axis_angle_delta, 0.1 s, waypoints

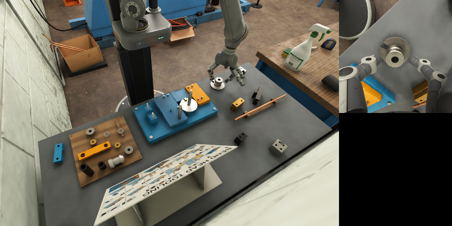R 454 324 60, 0 0 -100, 64 77 0, 60, tips 0 -43 176, 30 125 157, 0 40 178, -30 122 159. Base. Camera 967 -287 729, -51 29 -81, 47 88 2

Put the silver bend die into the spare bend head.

position: 0.0 0.0 -0.9; rotation: 0.56 -0.63 0.55 0.2; gripper: 6.0; thumb: 0.0 0.0 0.0; index: 0.0 0.0 0.0; middle: 0.0 0.0 0.0; ring: 0.0 0.4 -0.3
base: 0.0 0.0 0.0
